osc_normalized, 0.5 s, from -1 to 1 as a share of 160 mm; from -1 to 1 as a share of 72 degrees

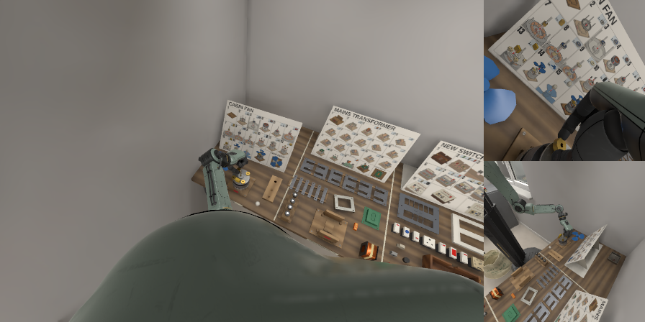R 607 -162 105, -19 -21 -96, 66 -75 3, 6, tips 18 37 149, 21 72 150, 8 53 88, -13 48 78. Base. Head -17 57. Camera 96 -21 1001, 52 -16 -84, -30 -95 0

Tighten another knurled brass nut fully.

[0.004, -0.001, 0.002, 0.003, -0.002, -0.235, 1.00, 0.009, 0.060, -0.035, 0.012, -0.055, -0.030, 0.000, 0.001, -0.035, 0.000, 0.001, -0.026, 0.000, 0.000, 0.000, 0.000, 0.000]
